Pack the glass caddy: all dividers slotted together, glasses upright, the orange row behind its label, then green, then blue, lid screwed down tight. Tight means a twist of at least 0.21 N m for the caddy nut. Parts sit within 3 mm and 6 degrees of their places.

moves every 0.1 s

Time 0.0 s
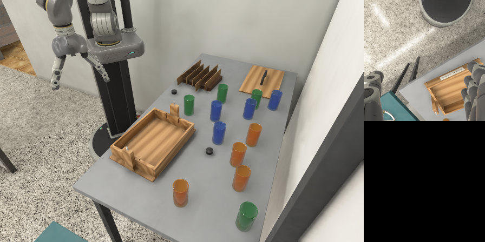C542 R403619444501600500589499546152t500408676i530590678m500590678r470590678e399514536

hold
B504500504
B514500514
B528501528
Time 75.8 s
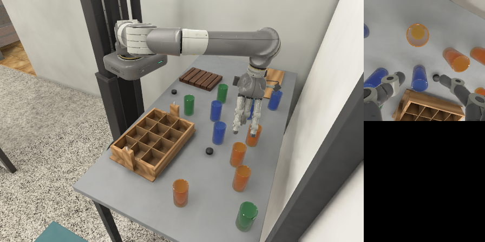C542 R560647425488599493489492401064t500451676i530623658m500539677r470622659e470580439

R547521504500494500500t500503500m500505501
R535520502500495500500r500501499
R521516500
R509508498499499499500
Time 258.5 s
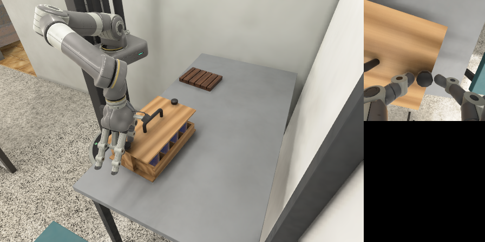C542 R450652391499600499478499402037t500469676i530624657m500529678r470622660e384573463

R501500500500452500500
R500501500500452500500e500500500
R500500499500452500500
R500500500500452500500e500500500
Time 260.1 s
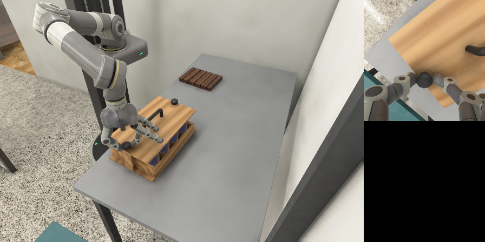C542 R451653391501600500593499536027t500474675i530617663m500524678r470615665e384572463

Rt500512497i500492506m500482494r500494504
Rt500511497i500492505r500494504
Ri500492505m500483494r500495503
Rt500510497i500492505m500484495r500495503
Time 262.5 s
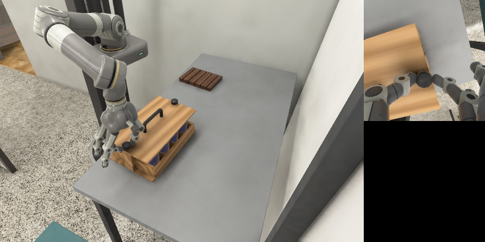C542 R450653391499600500417499444028t500473676i530595676m500524678r470595676e383574463

R500498500500547500500
R499498500500547500500e499502499
R499498501500548500500
R499498501500548500500e499502499
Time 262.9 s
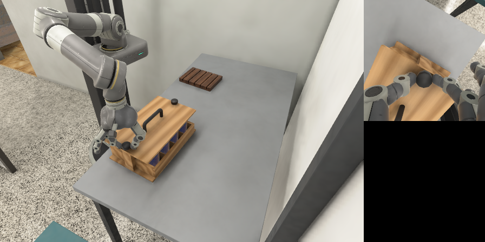C542 R450653391499600501401499514028t500473676i530595676m500524678r470595676e383575463

R499498500500547500500
R500499500500547500500e500502499
R500499500500545500500t500507498m500491497
R500498500500529500500t500502499m500497499
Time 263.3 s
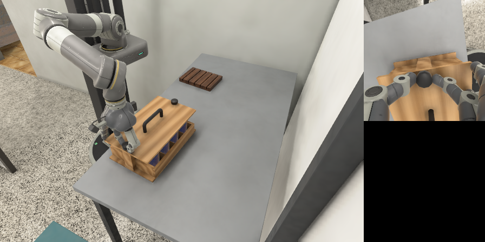C542 R450653391500600501434499575028t500473676i530595676m500525678r470595676e382576462

R501498500500509500500t500499500m500501500
R501499501500483500500t500497500m500502500e500501500
R501499501500461500500t500496500m500502500
R500500501500452500500t500496500m500502500e501498500
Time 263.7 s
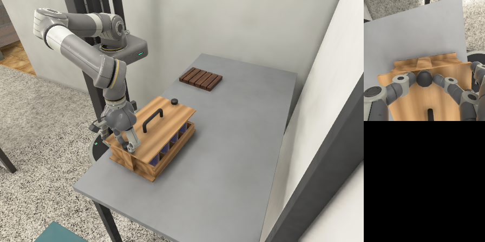C542 R450652391500600501421499561033t500471676i530595676m500527678r470595676e383575462

R500500501500452500500t500498500i500511494m500502500r500511494
R500501501500452500500t500499500i500519489m500502500r500519489e501499500
R500500500500452500500i500520488r500520488
R500500500500452500500i500518488r500517488e501499500
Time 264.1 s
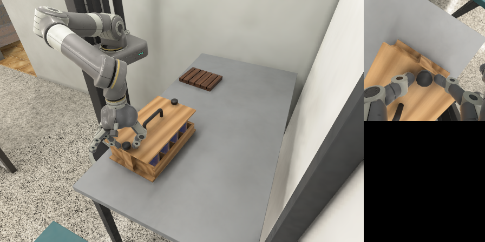C542 R450652391499600500400499491037t500469676i530611667m500529678r470612667e383574463

R500500500500452500500r500511492
R500500500500452500500i500507494r500508494e500499500
R501499500500452500500i500504497
R500499500500453500500e501499500
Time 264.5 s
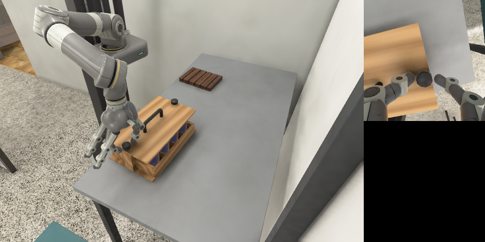C542 R450652391499600499433499426037t500469676i530623658m500530678r470624658e383574463

R500499500500453500500r500500499
R500500500500452500500e501499500
R501500500500452500500r500502498
R500500500500452500500e500500500
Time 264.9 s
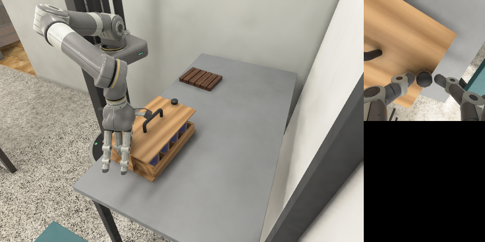C542 R451652391500600499500499400037t500469676i530624657m500530678r470621661e384573463

R500499500500452500500
R500500501500452500500e500499500
R500500500500453500500
R499501500500453500500e501500499
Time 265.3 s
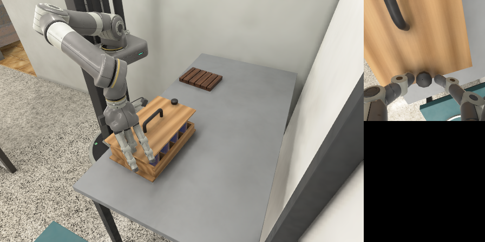C542 R451652391501600499567499426037t500469676i530624657m500530678r470623658e384572463

R499500500500452500500
R500500500500452500500e500500500
R500499500500452500500t500504500m500495500r500501498
R499499500500453501500t500505500m500494500e501500500
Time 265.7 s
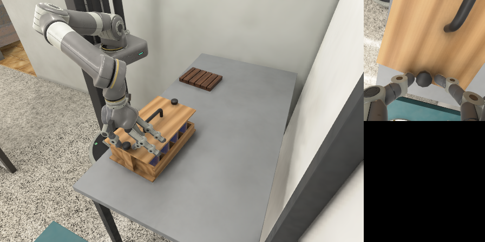C542 R451652391502600500598498482037t500469676i530624657m500529678r470623658e384572463

R500499500500454501500t500505500
R500500500500469500500t500503499m500494498r500503497
R500499500500488500500t500507497i500496504m500487495r500501499
Rt500509497i500493506m500484494r500497503
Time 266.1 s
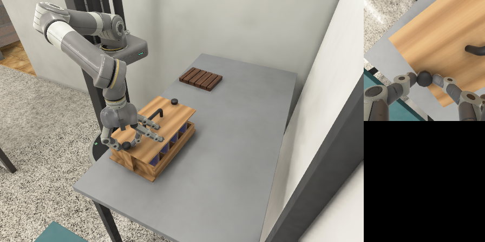C542 R451652391501600500593499537027t500474675i530624658m500524678r470619662e384572463

Ri500493506m500486495r500494505
R500499500500502500500t500509497i500492506m500484494r500493505
R500499500500517500500i500492506m500484495r500494505
R500499500500536500500i500492506r500495503e498502500
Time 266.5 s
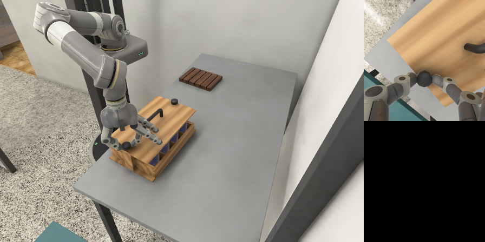C542 R451652391501600500596499527025t500474675i530614666m500523678r470612668e385572463

R500499500499546500500i500492505r500496502
R500499501500548500500e498501500
R500499501500548500500t500508498i500496502m500486496
R500499500500548500500i500494503m500487496e499502500
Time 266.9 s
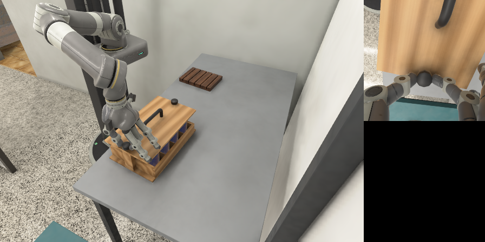C542 R451652391501600499590499457025t500474675i530606671m500523678r470602674e384572463

R500499500500548500500t500507498i500493503m500488496
R500499500500548500500t500507498i500494503m500489496
R500499500500548500500t500506498i500494503m500490496e499501500
R500499500499548500500i500495502m500491497
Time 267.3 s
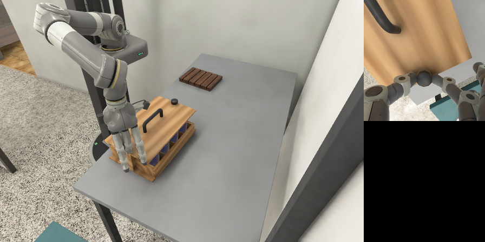C542 R450652391500600499546499411026t500474675i530599674m500523678r470602674e384573463

R500499500500548500500t500505498e498503500
R501499500500547500500t500507498m500490497
R501500500500548500500
R500499500499548500500e498502500
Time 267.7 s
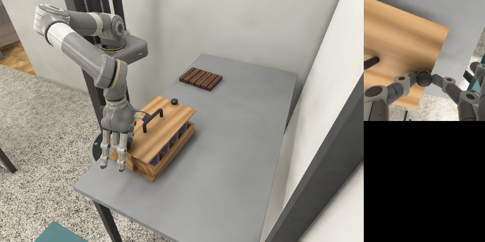C542 R450652391499600500465499406026t500473675i530594676m500523678r470602674e384573463

R500499500499547500500
R500499500500548499500
R500499500500548500500e498502500
R500500500500547500500
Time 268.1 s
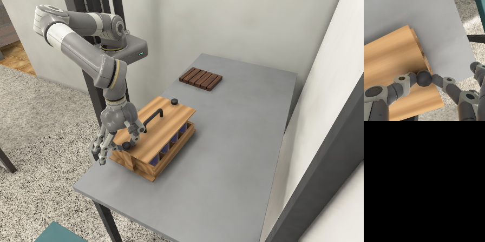C542 R450652391499600500411499454026t500474675i530594676m500523678r470602674e383574463

R500500500500548500500e499503499
R500500500500548500500
R500500499500548500500e499503499
R500500499500548500500t500506498m500491497
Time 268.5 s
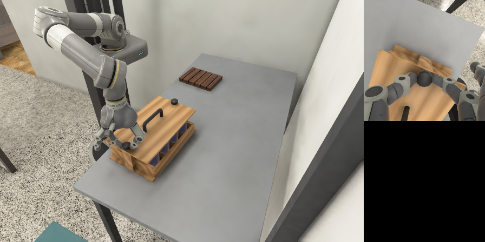C542 R450652391499600501403499526026t500474675i530594676m500523678r470602674e383575462

R500500499500548500500e499503499
R500500499500548500500t500505498m500492497r500506497
R500500500500536500500t500502500m500496499r500503498
R500500500500517501500t500499500m500499500r500499500
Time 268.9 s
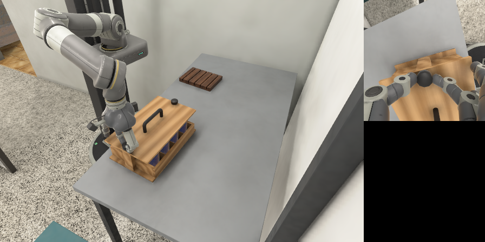C542 R450652391500600501440499580027t500474675i530594676m500524678r470604672e383576462

R500500500500493501500t500498500m500501500r500496503e499502501
R500500500500469500500t500497500m500502500r500499501
R500500500500455500500t500496500m500503500
R500499501500452500500t500496500i500504498m500504500r500502499e500498501
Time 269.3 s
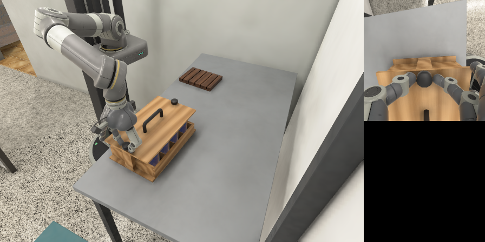C542 R450652391499600501415499553033t500471675i530594676m500527678r470603674e383575462

R501499501500452500500t500498500i500507497r500504497
R500500500500451500500i500515492r500512491
R500500500500451500500i500517490r500511493e500499500
R500500501500452500500i500516490r500518487
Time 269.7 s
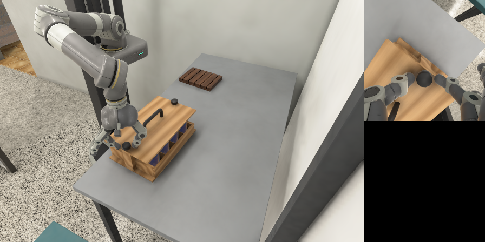C542 R450652391498600500402498481037t500469675i530608669m500530678r470608670e383574463

R500501501500453500500t500499500i500513491r500513490
R500500501501452500500i500510492e500500500
R501500500501452500500i500507494r500505495
R500500499500452500500r500504496
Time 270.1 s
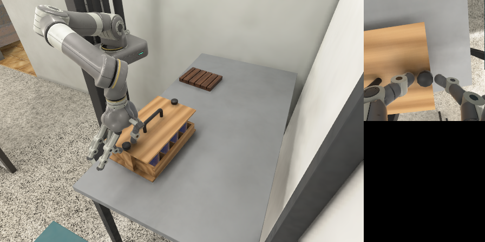C542 R450653391499600500440499420038t500468676i530622659m500530678r470621660e384574463

R500499500500452500500e499499501
R500499501500452500500
R499500500500452500500e499500501
R500500500500452500500
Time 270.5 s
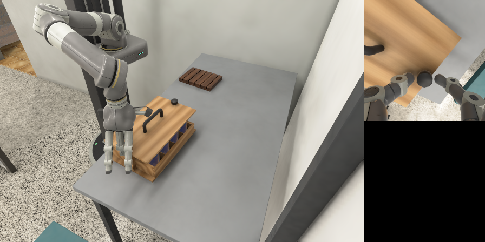C542 R451652391500600499510499401038t500468676i530624657m500530678r470624657e384573463

R500500501500452500500e500500500
R500500500500453500500
R500500500500453500500
R500500500500452500500e501500499
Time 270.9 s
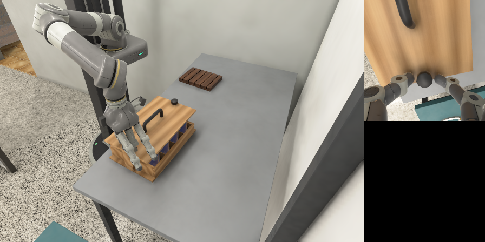C542 R451652391501600499574499433038t500468676i530624657m500530678r470624657e384572464

R500500500500452500500
R499500499500453500500m500498499e501500499
R500499499500452501500t500504500m500494499
R501499500500452500500m500495500e502500499
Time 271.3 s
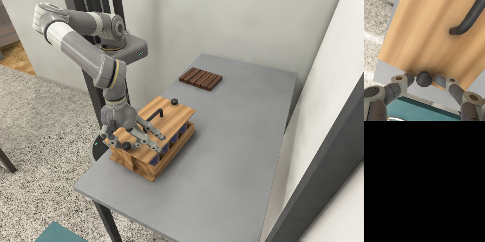C542 R451652391501600500600499501036t500469676i530624657m500528678r470624657e384572463

R501500500500462500500t500504500m500496500
R499500500500481500500t500499500m500501500
Rt500506498i500498502m500490496r500497502
R500500500500500500500t500513496i500493506m500478492r500493506
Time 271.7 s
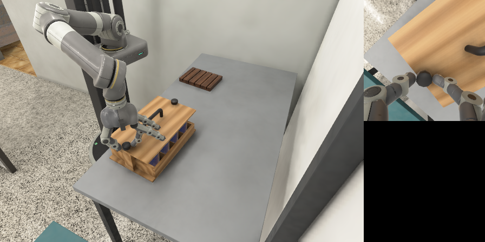C542 R451652391501600500593499536030t500472675i530624657m500525677r470624658e384572463

R500500500t500520493m500469487r500492506
Ri500492506m500472488r500492506
R500499500500510500500t500517494i500492506m500474490r500492506
R500499500500529500500t500516495i500492506m500475491r500492505e499502500
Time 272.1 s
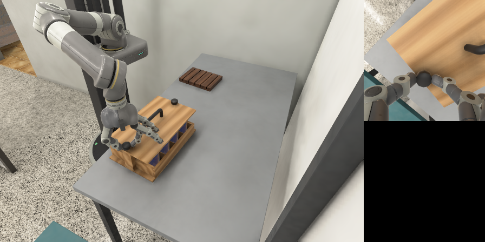C542 R451652391501600500595499530025t500474675i530615665m500523677r470614665e384572463

R500499501500542500500t500515495i500492505m500477491r500492505
R500499501500547500500t500514496i500492505m500478492r500492505e499500500
R500500501500548500500t500513496i500492505m500479492r500493504
R500499501500548500500t500512496i500492505m500481493r500493504e499502499
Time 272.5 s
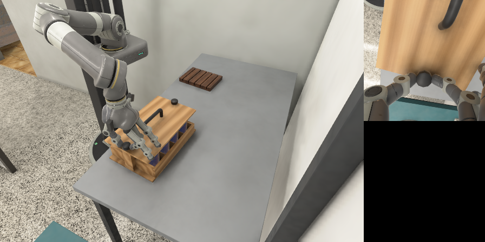C542 R451652391501600499593499463026t500474675i530605671m500523677r470604671e384572463

R500499501500548500500t500511497i500493503m500482494r500493504
R500499501500548500500i500496502m500483494r500494503
R500499501500547500500t500510497i500497501r500494503e499502500
R500499501500547500500i500496501m500484494
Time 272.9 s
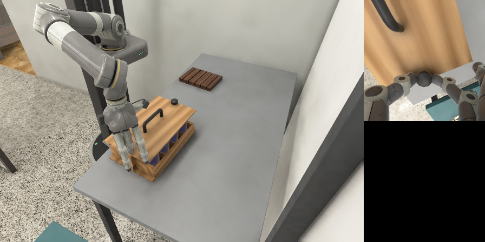C542 R451652391500600499544499410026t500474675i530598675m500523678r470597675e384572463

R500499501500548500500t500509497i500497501m500485495e499503499
R500500501500548500500t500508497i500498501m500486495
R500500501500548499500
R500499501500548500500e499502500
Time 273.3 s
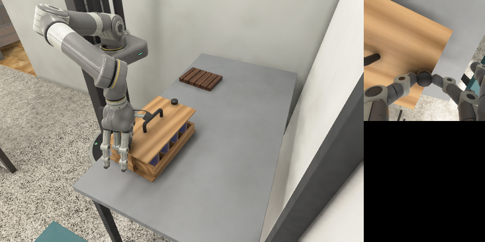C542 R450652391499600499472499404026t500474675i530595676m500523678r470595676e384573463

R500499500500547500500m500485495
R500500500500547500500
R500499501500548500500t500509497m500484494e499502499
R501499501500548500500t500510497
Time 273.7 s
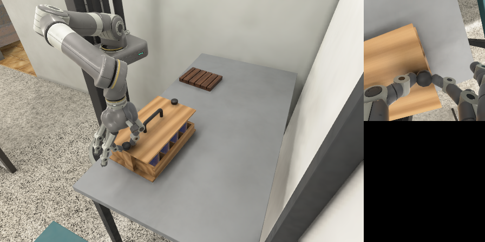C542 R450652391498600500415499448026t500473675i530594676m500523678r470595676e384574463

R501499500500547500500
R501499500500547500500e499503500
R500499501500548500500
R500499501500548500500e497503500
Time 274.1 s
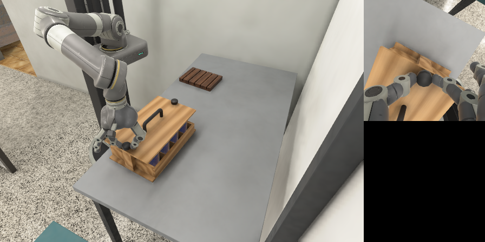C542 R450652391499600501402499518026t500474675i530594676m500523677r470595676e383575463

R500499501499547500500
R500499500499547500500
R501499500500542500500t500506498m500489497e500503499
R501499500500526500500t500501500m500497500
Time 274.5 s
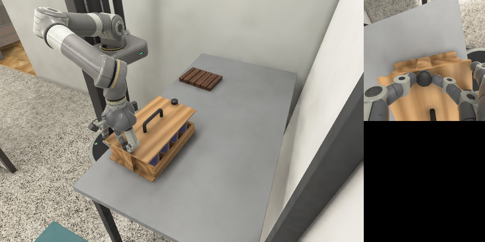C542 R450652391499600501436499577026t500474675i530594676m500523678r470595676e383576462

R500499500500504500500t500499500m500501500
R500500501500477500500t500497500m500502500
R501500501500459500500t500497499m500503499e501499500
R500500500500452500500t500497500
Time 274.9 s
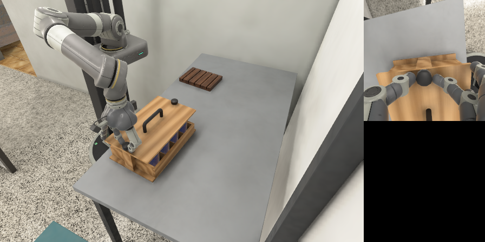C542 R450652391499600501425499566031t500471676i530594676m500526678r470595676e383575462

R500500500500452500500t500498500i500509496m500502500r500509496
R500500500500452500500i500517491m500502500r500519490e500499500
R500500500500452500500i500517490r500519489
R500500500500452500500i500515490r500515490e500500500
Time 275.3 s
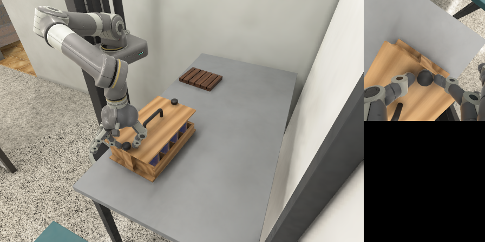C542 R450652391499600500401499488035t500469675i530609669m500528677r470611668e383574463

R500499500500452500500i500514490m500501501r500511491
R499499500501452500500i500511492r500509493
R500499500501452500500i500507494r500506495e501500500
R501500500500452500500t500499501
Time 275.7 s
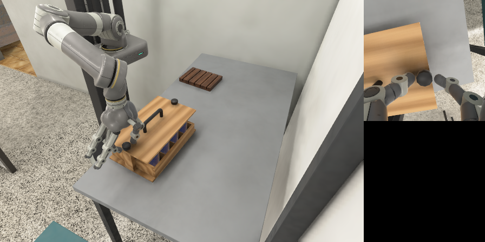C542 R450652391499600500435499424037t500469675i530623659m500529678r470624658e384573463

R500501500500452500500i500503497r500501499
R500500500500452500500r500503497e500499501
R500500500500452500500
R500500500500452500500e500499500
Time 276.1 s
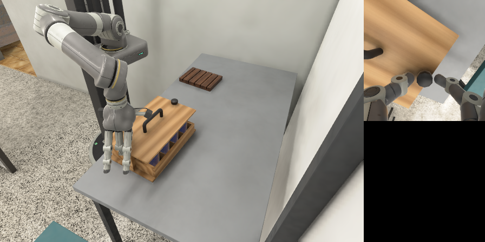C542 R451652391500600499503499400038t500468676i530622659m500529678r470622659e384573463

R501499500500452500500
R500500500500453500500e500500500
R500499500500453500500
R499499500500452500500e500500500
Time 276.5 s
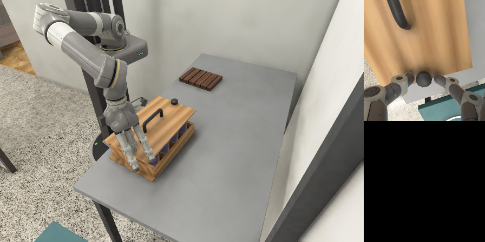C542 R451652391501600499570499428038t500468676i530622659m500529678r470622659e384572463

R500499500500452500500
R499500500500453500500e500500500
R499500500500452500500t500506500i500503497m500494500r500502498
R500501500500452500500e500500500
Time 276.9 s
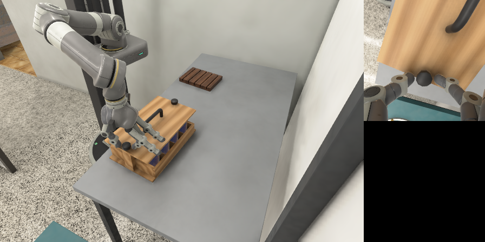C542 R451652391501600500600498495036t500469676i530622659m500528678r470622659e384572463

R501500500500456500500t500502499m500498499
R501500500500473501500t500506498i500501499m500491497r500501499
R500500500500491501500t500508497i500496503m500488496r500496503
R500500500500499500500t500512496i500493505m500483494r500493505
